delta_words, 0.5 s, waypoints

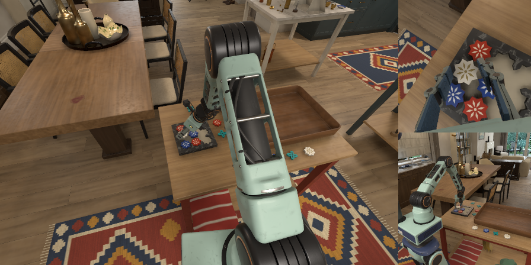R -82 699 598, -45 85 26, 48 -1 88, 53. Base. Camera 762, 0 76 65, 100 0 0

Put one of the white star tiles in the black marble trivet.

R down 11 tipleft 1 close 10 B500500500
